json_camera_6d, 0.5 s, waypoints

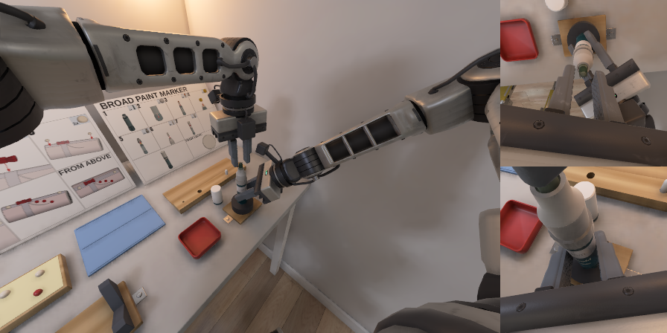R -26 76 487, -78 41 48, 16 -61 77, 27. L -23 -18 413, 0 79 62, 88 -30 37, 22. Base. Head -20 38. Camera 428, 0 -79 -62
{"right": {"position": [-0.026, 0.076, 0.487], "rotation": [-0.611, -0.678, -0.409, 0.161, -0.612, 0.774], "gripper": 0.027}, "left": {"position": [-0.023, -0.018, 0.413], "rotation": [-0.477, -0.539, 0.693, 0.879, -0.296, 0.375], "gripper": 0.022}, "base": [0.000, 0.000, 0.000], "head": [-0.350, 0.662]}

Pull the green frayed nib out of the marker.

{"right": {"position": [-0.027, 0.078, 0.487], "rotation": [-0.608, -0.681, -0.407, 0.160, -0.608, 0.778], "gripper": 0.000}, "left": {"position": [-0.023, -0.006, 0.424], "rotation": [-0.477, -0.540, 0.693, 0.879, -0.296, 0.374], "gripper": 0.022}, "base": [0.000, 0.000, 0.000], "head": [-0.350, 0.662]}
